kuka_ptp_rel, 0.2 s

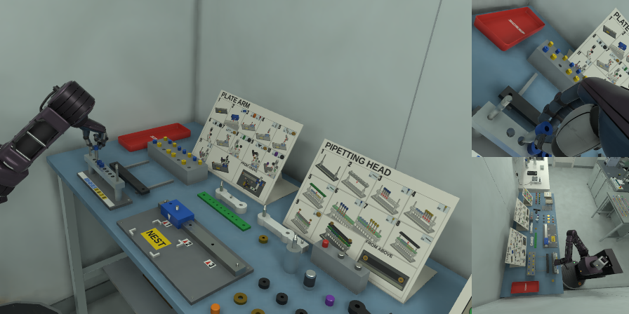R joints 145 32 -121 131 87 -67 100, 413 -63 142, 1 0 -100, 100 -8 1, 10, tips 12 27 104, 20 51 105, 5 50 105, -8 35 50, -18 34 45. Torso joints 531. Base. Camera -198 -1293 800, 65 61 -45, 71 -70 7

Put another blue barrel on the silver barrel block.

PTP_REL {A1 -2.69, A2 -0.46, A3 -1.32, A4 2.24, A5 -4.69, A6 0.63, A7 4.33}
GRIP(0.0)
